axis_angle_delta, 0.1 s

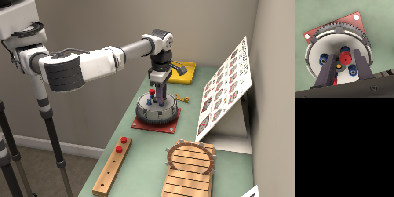R 698 85 118, 0 0 -100, -13 -99 0, 34. Base. Camera 895 -813 685, -23 82 -53, 97 25 -3

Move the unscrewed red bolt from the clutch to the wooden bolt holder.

position: 0.0 0.0 0.1; rotation: 0.00 0.00 -1.00 29.2; gripper: 3.5
